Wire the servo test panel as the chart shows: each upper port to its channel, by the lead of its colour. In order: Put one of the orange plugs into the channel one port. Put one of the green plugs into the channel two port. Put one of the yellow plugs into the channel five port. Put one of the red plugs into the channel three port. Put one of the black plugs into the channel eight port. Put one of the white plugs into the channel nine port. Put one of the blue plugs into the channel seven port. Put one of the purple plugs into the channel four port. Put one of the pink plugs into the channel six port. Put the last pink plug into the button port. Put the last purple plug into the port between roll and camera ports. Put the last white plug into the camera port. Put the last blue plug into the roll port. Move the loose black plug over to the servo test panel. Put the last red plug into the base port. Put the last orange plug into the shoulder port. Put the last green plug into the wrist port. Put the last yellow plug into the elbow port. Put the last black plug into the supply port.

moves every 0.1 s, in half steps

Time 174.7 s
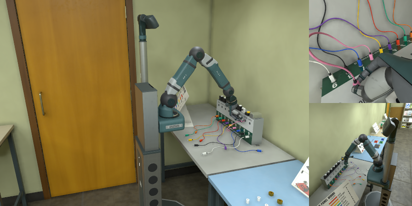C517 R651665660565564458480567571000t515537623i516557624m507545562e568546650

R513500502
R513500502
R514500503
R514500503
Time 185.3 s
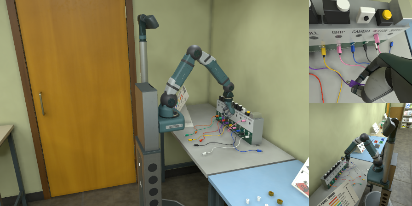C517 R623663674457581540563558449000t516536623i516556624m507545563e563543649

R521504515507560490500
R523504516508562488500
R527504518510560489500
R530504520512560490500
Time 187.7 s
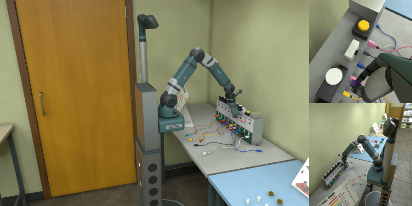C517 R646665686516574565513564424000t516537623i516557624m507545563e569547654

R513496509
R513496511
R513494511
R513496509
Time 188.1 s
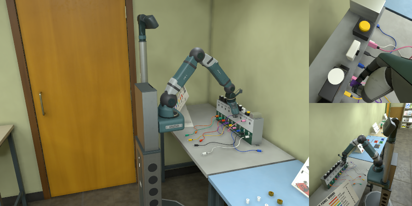C517 R646664686516574565513564424000t516538622i516557624m507545563e569547654

R515500505
R514502503
R513504502i508465479
R510500503
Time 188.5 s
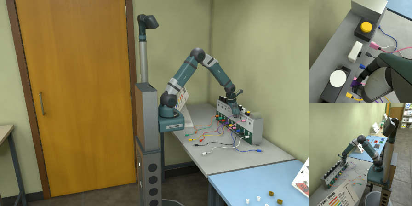C517 R647665686516574565514564424000t515537623i516557624m507545563e570548654

R509498504
hold
hold
R501498503
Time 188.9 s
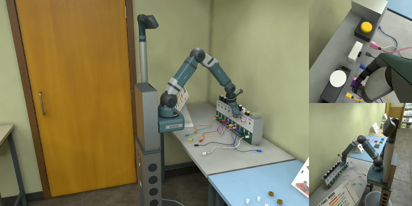C517 R647665686517574566514564424000t515537623i516557624m507545563e570548654

R496500500t507530485
R492500498
R493500496
R496500498t504532484
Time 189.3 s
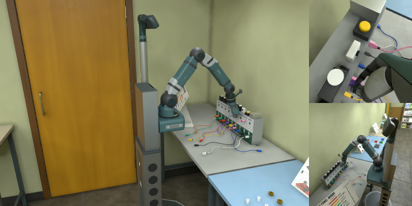C517 R646665686517573566514564425000t518536623i516556624m507545563e569547654

R499500502
R503500504
R505500503
R507500504
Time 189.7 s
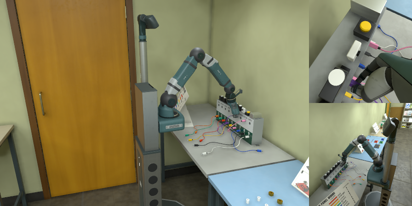C517 R647665686517574566514564425000t517536623i516556624m507545563e569547654

R509500504
R509500504
R512500504
hold
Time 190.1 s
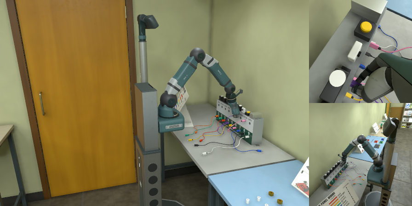C517 R647665686516574566514564424000t515537623i516556624m507545563e570548654

hold
R505500503t504524490i506473486
R502500501t502509497i502490496
Rt500499500i500501500
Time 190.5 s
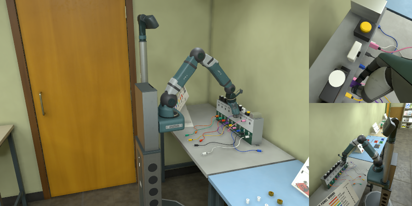C517 R647665686517574566514564425000t515536623i516557624m507545563e569548654

Rt500497500i500503500
Rt500495500i500504500
Rt500491500i499508500m500499505
Rt500492501i499509501m500499504
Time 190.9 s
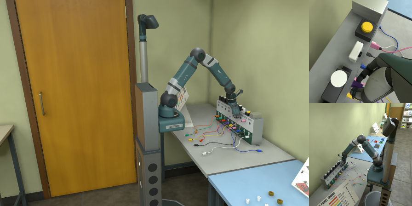C517 R647665686517573566514564425010t515529623i516564625m507544565e570548654

Rt500495501i499505501m500499508
R498500499501504498500
R494502499506512492500m500501504
R491502500512518486500m500500502
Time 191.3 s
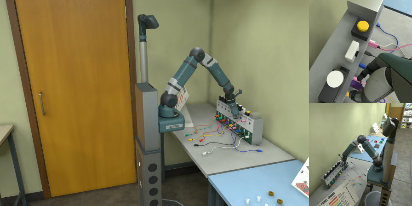C517 R647665686524571567512566426015t515526624i515567626m507544571e569547654

R489502499513522482500m499500502
R490502497516526481500m499500502
R490504497518526482500m500500502
R491504500518524482500m500500502
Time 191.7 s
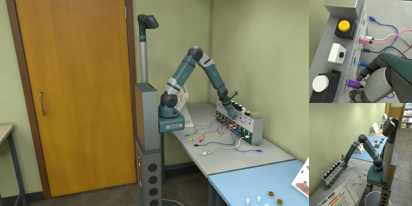C517 R645665686545557568509573433015t515526624i515567626m506543573e566545653

R491504500519522485500
R491502500515518487500
R496502500508508493500
hold
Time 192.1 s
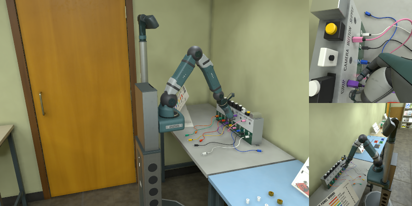C517 R645665686556547568508579439014t515526624i515567626m506543574e565545654

R500500500
Rt500504500i500494500
hold
Rt500504500i500494500
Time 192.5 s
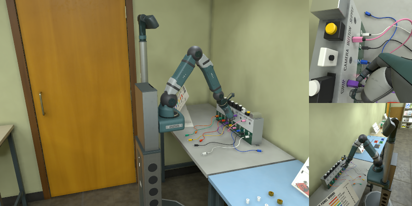C517 R645665686556547568508579439009t515529624i515563626m506543574e565545654

Rt500504500i501494500
Ri501494500
Rt500503500i500497499
Rt500504500i500499499
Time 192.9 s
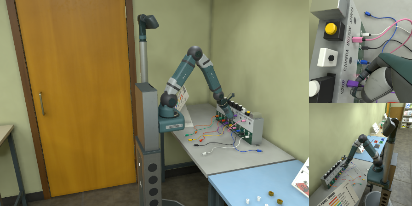C517 R645665686556547568508579439004t515533624i516560626m506543574e565545654

Rt500504500
Rt500504500
Rt500502500
Rt501510497i502488496m500500499
Rt503524490i505474489m500500497
Rt505536481i508463479
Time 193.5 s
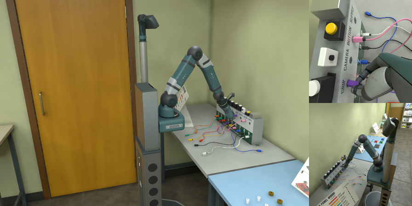C517 R645665686556547568508579439000t515537624i516558625m506544574e565545654

Rt505536480i508463478m500500497
Rt505536480m500500497
Rm500500497
Rm500500497
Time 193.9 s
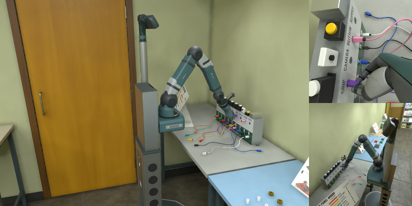C517 R645665686556547568508579439000t515538624i516558625m506544570e565545654

Rm500500497
hold
Rm500500497
R504498502503502499500
R504496504m500500497
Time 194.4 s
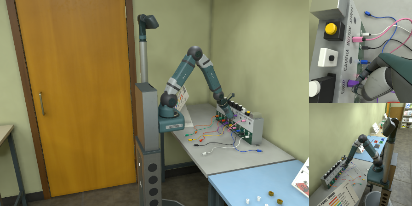C517 R645665686557547568507579439000t515538623i516558625m506544566e565545654

R506496505
R508494506
R510492507m500501498
hold
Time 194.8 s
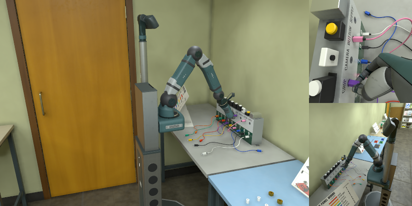C517 R645665686556547568507579439000t515539623i516559625m506545563e565545654

R511496505
R512498504
R513500502
R513502502
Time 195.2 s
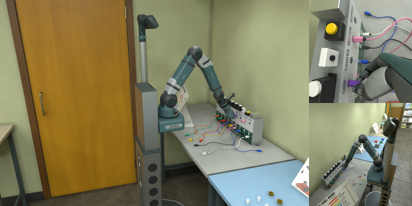C517 R645665686557547568507579439000t514539623i516559625m506545563e565545654

R513500502
R513498504
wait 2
R507500504t505523490i505473488
R502500501t501506498i501493498
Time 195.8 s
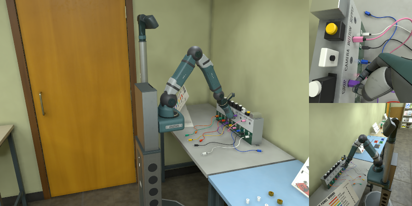C517 R645665686557547568507579439000t514539623i516559625m506545563e565545654

Rt500499500i500501500
R504500502t499497500i499503500
Rt500492500i500506500m500500501
Rt501488500i500509499m500499505
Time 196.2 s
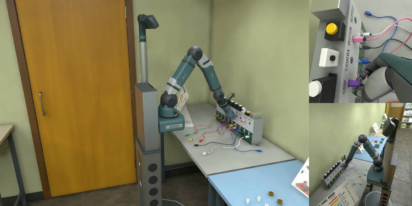C517 R645665686557546568508579439004t514535623i515562626m506545563e565545654

Rt501490501m500499504
Rt501495501i500503500m500499507
R496498496t501494501i500504501m500500506
R483492485500502500500m500500506
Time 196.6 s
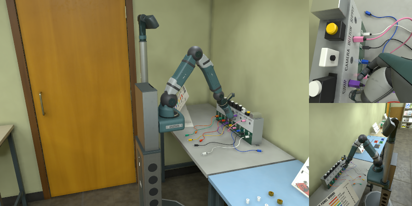C517 R645665686557546568508579439017t515525624i515570625m507544570e565545654

R467484472497500501500t500496500i500503500m500499503
R458478463489490504500m500500502
R457474456480480508500
R461474449471468513500
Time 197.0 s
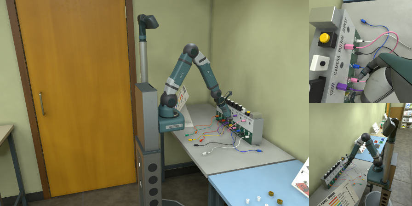C517 R637661678551553568510574434022t515521624i515573625m507543573e557540649

R460474446467456517500m500500501
R461478447466450519500
R468482448470448521500
R472488453473448522500
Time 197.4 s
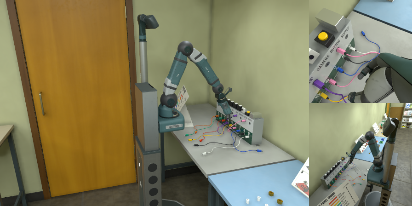C517 R627657667519574565527559424022t515521624i515573625m507543574e549536644

R475492456477446524500
R477496457481444524500
R476498459486444524500
R477502462489444526500
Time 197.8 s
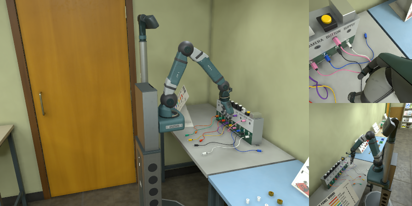C517 R620656657480582553547556432022t515521624i515573625m507543574e550536641

R478506464494444526500
R479508465498444526500
R478510467501442525500
R479512470504442524500
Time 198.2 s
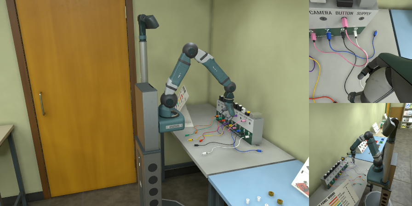C517 R614657649445576534561565454022t515521624i515573625m507543574e557539639

R478512471508444524500
R480514472510444525500
R478516471514444525500
R478518473517446524500
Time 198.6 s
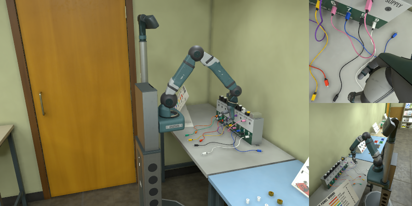C517 R608660642422562511561578486022t515521624i515573625m507543574e566544637

R477518475520446523500
R477518475522446522500
R477520475525448521500
R477520475528450521500
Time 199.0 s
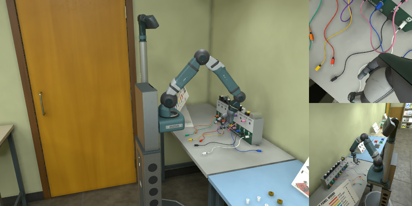C517 R602663635413548486545587522022t515521624i515573625m507543574e574549635

R478522473530452521500
R476522472532452521500
R475524474535452520500
R475524474538456519500
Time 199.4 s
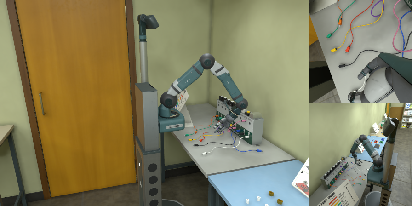C517 R597668628416541466517582555022t515521624i515573625m507543574e582556633

R474526471539458520500
R473528469544460520500
R473532469547462519500
R471534468548466515500
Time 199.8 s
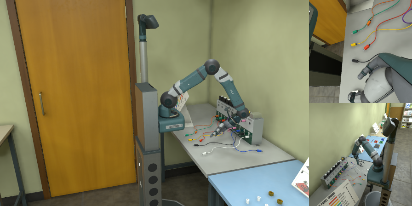C517 R591674620422543454486559579022t515521624i515573625m507543574e588564628

R472536466551470514500
R471542463554472513500
R472550466553478511500
R475552470547482508500
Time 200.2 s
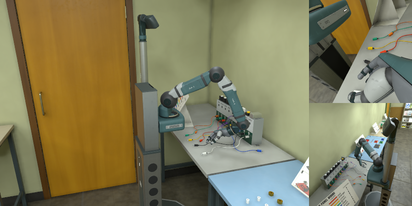C517 R585684612426553458464522591022t515521624i515573625m507543574e594575619

R481550475539488506500
R489542486523494503500
R494532495509498500500
R498516499
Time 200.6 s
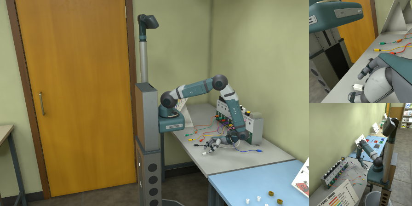C517 R582694609427559465459503591022t515521624i515573625m507543574e597585614

R500504500
hold
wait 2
R499502502t500501500i500499500
R494508508499498502500t500505500i500495500
